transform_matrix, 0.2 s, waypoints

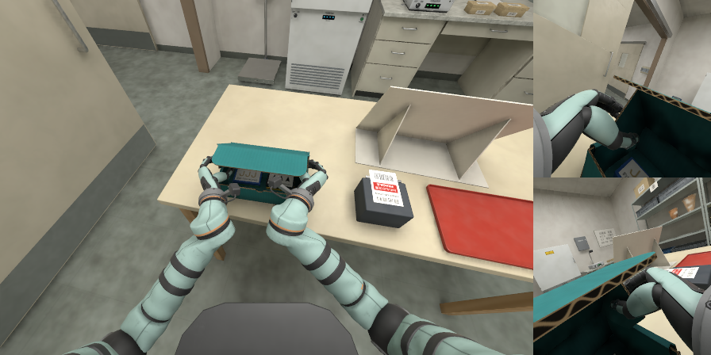R 511 -113 904, 93 11 -34, 19 -96 20, 0, tips 15 34 104, 19 45 105, 4 43 104. L 519 117 901, 85 -41 -34, -49 -85 -20, 34, tips 13 -17 105, 18 -63 105, 4 -63 105. Base. Head 0 45. Camera 152 -1 1333, 59 0 -81, 0 -100 0
right matrix: 0.300 0.190 0.935 0.511 0.251 -0.961 0.115 -0.113 0.920 0.200 -0.336 0.904; gripper: 0.000; thumb: 0.015 0.034 0.104; index: 0.019 0.045 0.105; middle: 0.004 0.043 0.104
left matrix: 0.206 -0.489 0.847 0.519 -0.335 -0.849 -0.408 0.117 0.919 -0.200 -0.339 0.901; gripper: 0.034; thumb: 0.013 -0.017 0.105; index: 0.018 -0.063 0.105; middle: 0.004 -0.063 0.105
base: 0.000 0.000 0.000
head: -0.001 0.781

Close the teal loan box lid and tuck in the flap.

right matrix: 0.301 0.199 0.933 0.513 0.256 -0.959 0.122 -0.111 0.919 0.202 -0.340 0.903; thumb: 0.012 0.054 0.094; index: 0.016 0.024 0.094; middle: 0.004 0.037 0.100
left matrix: 0.168 -0.582 0.796 0.479 -0.357 -0.788 -0.502 0.137 0.919 -0.200 -0.340 0.901; thumb: 0.013 -0.015 0.105; middle: 0.004 -0.062 0.105
